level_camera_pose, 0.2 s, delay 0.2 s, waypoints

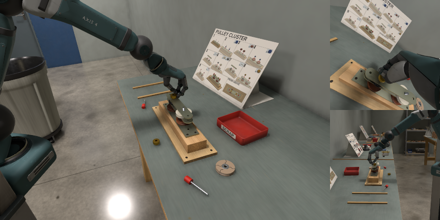R 12 377 752, -3 99 12, 97 0 26, 0, tips 29 53 116, 21 55 125, 4 58 124. Base. Camera 505, -3 51 86, 100 7 0
R503594438497599512597500526000t500500500i500500500m500500500 B500500500

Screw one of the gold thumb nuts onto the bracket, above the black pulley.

R503594438497599515597500523001t492513494i498478488m501490495 B500500499
